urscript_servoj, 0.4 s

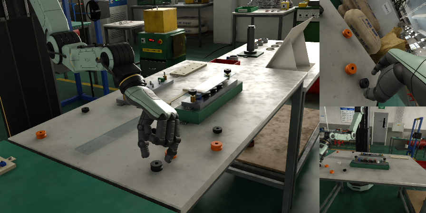R joints 11 31 68 -2 -54 -25, 800 -145 43, 12 -32 -94, 98 16 7, 28, tips 19 24 149, 20 89 150, 8 53 89, -14 48 80. Torso joints 655. Base. Camera 1269 -639 435, -63 69 -37, 76 65 -6
servoj([0.1878, 0.5400, 1.1875, -0.0357, -0.9437, -0.4450])
rq_move(193)
set_thumb([0.019, 0.024, 0.149])
set_index([0.020, 0.089, 0.150])
set_middle([0.008, 0.053, 0.089])
set_ring([-0.014, 0.048, 0.080])
set_torso([0.655])
set_base([0.000, 0.000, 0.0000])

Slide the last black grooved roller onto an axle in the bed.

servoj([0.1904, 0.5399, 1.1712, -0.0263, -0.9287, -0.4578])
set_thumb([0.020, 0.024, 0.149])
set_middle([0.008, 0.052, 0.089])
set_base([0.000, 0.000, -0.0001])
